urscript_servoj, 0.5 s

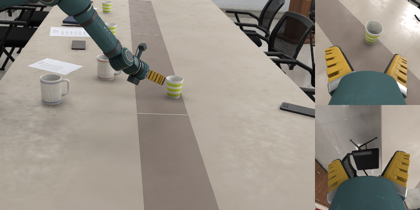R joints -41 47 -10 74 -10 71 37, 551 111 353, 0 0 -100, 0 100 0, 87. L joints 54 51 -40 84 -83 27 -37, 52 842 112, -59 61 -53, 72 70 1, 87. Torso joints 105. Camera 1628 706 689, -91 10 -40, 8 99 7
servoj([-0.7087, 0.8162, -0.1730, 1.2936, -0.1754, 1.2391, 0.6504]) # right
rq_move(1) # right
servoj([0.9502, 0.8821, -0.6966, 1.4721, -1.4411, 0.4747, -0.6390]) # left
rq_move(1) # left
set_torso([0.105])

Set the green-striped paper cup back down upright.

servoj([0.9330, 0.6729, -0.4881, 1.5180, -0.9902, 0.8046, -0.9485]) # left
rq_move(0) # left
